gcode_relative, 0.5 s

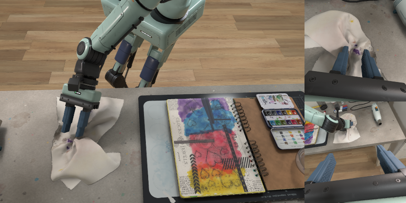R 296 -65 1029, 55 62 -56, 74 -68 -2, 94. L 526 254 801, 70 30 -65, 40 -92 0, 32. Camera 632 598 1350, -48 -36 -80, -65 76 5

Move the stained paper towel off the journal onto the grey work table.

T2 G91 G1 X-53.0 Y-23.0 Z76.6 A0.0 B0.0 C0.0 S94.0
